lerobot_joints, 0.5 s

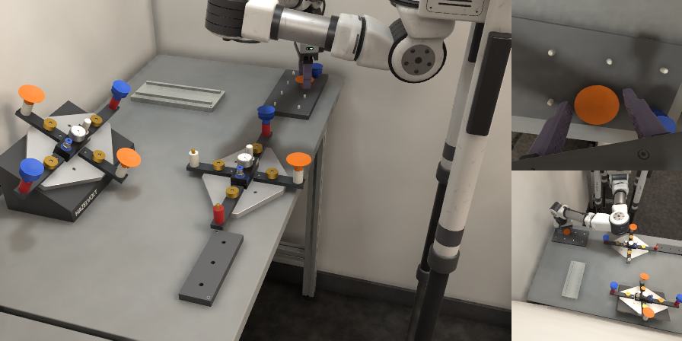R joints -13 99 97 123 -95 -79 50, 515 -299 900, 0 0 -100, 38 -93 0, 62. Torso joints 653. Base. Camera 214 1105 1573, 25 -79 -56, -96 -29 -1
{"j1.pos": -13.4, "j2.pos": 99.3, "j3.pos": 96.7, "j4.pos": 122.7, "j5.pos": -94.5, "j6.pos": -79.4, "j7.pos": 49.6, "grip.pos": 57, "t1.pos": 652.6, "forward.pos": 0.0, "left.pos": 0.0, "turn_left.pos": 0.0}

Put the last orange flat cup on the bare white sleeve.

{"j1.pos": -13.4, "j2.pos": 99.3, "j3.pos": 96.6, "j4.pos": 122.7, "j5.pos": -94.5, "j6.pos": -79.4, "j7.pos": 49.6, "grip.pos": 30, "t1.pos": 652.6, "forward.pos": -0.2, "left.pos": 0.1, "turn_left.pos": 0.0}
